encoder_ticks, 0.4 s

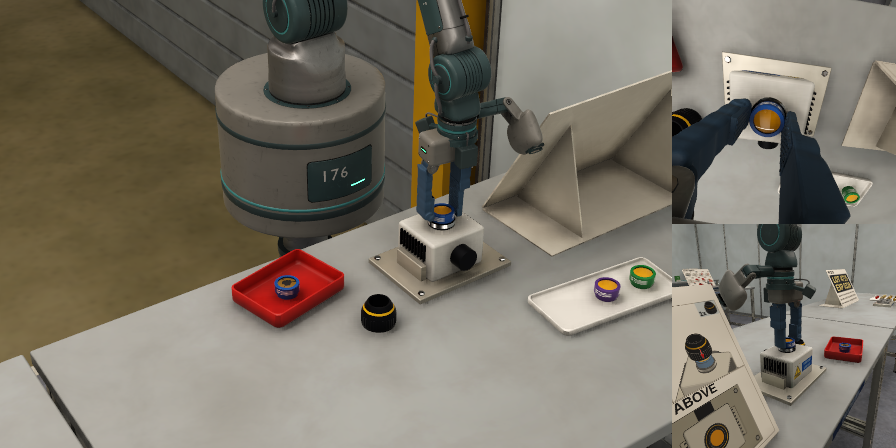R joints -4 29 121 0 30 10, 484 32 112, 0 0 -100, 10 99 0, 41. Torso joints 255. Base. Camera 1738 -910 1082, -73 42 -54, 50 86 -1
2003,2378,3425,2049,2389,2158,41,255,0,0,2048

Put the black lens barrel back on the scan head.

2002,2376,3425,2050,2392,2158,51,255,0,0,2048
